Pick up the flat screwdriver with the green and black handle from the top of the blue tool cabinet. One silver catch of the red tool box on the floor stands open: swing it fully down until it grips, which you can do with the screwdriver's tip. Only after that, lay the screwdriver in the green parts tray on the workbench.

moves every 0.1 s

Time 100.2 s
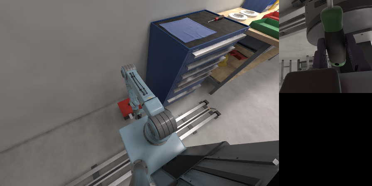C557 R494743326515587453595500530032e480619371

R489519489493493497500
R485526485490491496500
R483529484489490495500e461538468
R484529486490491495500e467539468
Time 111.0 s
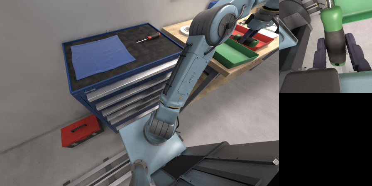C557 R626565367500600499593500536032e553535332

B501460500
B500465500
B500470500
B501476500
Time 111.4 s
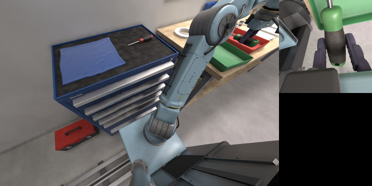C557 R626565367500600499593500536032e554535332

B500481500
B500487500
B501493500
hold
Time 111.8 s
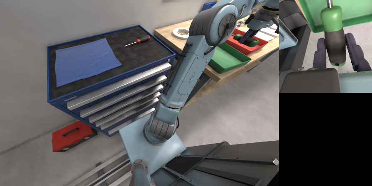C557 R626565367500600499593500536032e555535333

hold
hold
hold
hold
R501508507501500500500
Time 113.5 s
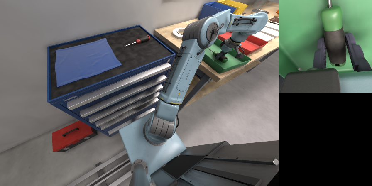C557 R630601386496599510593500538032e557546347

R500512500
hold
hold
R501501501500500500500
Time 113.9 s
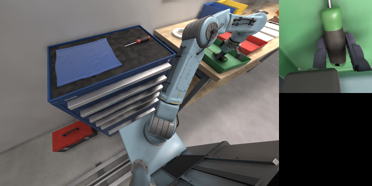C557 R630601386497599511592498538032e557546347

hold
hold
hold
R500500500
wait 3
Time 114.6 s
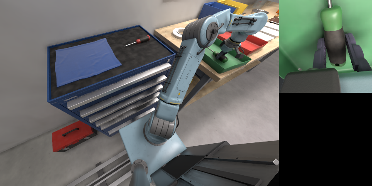C557 R630601386497599511592498538032e557546347

R500500500500500500515
hold
hold
hold
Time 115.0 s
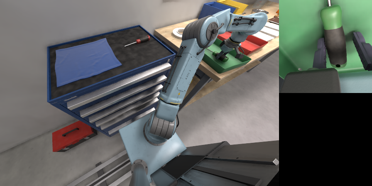C557 R630601386497599511592498538048e557546347

R500500500500500500506
R499503500
R496506498500500502503
R496498498
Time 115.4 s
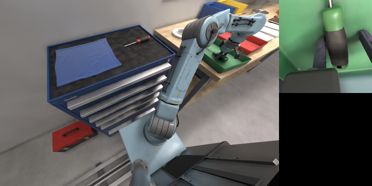C557 R629602385496599511592499538056e556546346

R498483500499500501504
R501466498
R503454492500500500508
R507452483
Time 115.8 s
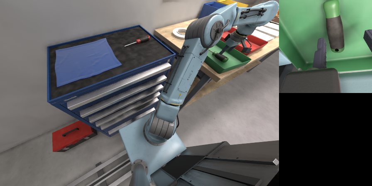C557 R629589384496599510593500538067e558543342

R509458477500500500505e511492483
R510465475e510494485
R508474479
R505485488
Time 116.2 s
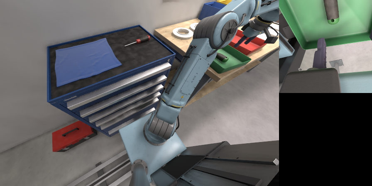C557 R633573374496599510593500538072e562540336

R502495495
hold
hold
R500500500
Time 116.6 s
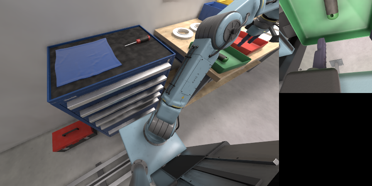C557 R634572373496599510593500538072e563539335

hold
hold
hold
hold
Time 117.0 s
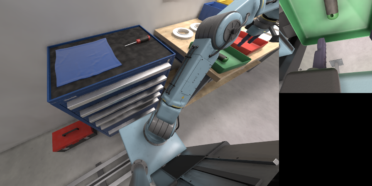C557 R634572373496599510593500538072e563539335

done
